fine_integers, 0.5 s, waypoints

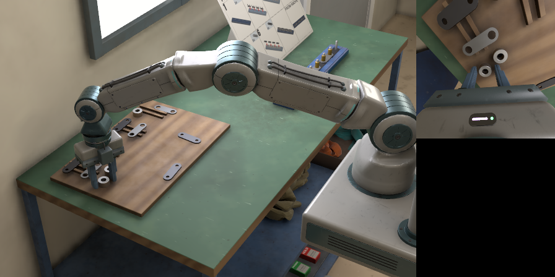R 666 321 28, -1 0 -100, -41 -91 0, 41. Base. Camera -254 1257 1058, 44 -69 -58, -85 -53 -2
66585,32126,2790,-30694,6558,161,4053,0,0,0

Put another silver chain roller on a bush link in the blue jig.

66590,32153,2794,-30690,6554,149,1753,11,-2,5
